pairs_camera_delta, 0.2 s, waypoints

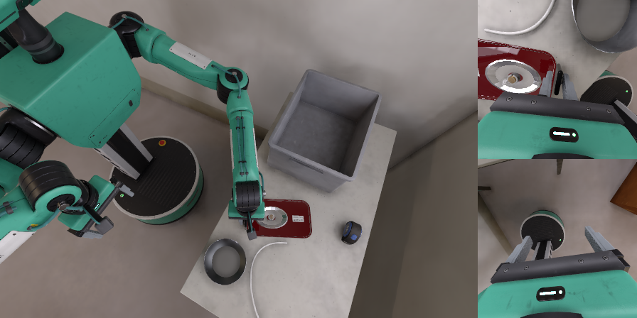R -324 139 580, 1 44 90, -46 80 -38, 110. L 24 218 787, 1 58 81, -100 -3 3, 21. Camera 840, -1 -44 -90

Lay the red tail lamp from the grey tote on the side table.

R: position x=+0 y=+0 z=+0 rotation rx=-0.1 ry=+0.0 rz=+0.0 | L: position x=+0 y=+0 z=+0 rotation rx=+0.1 ry=+0.1 rz=+0.0 grip=+24
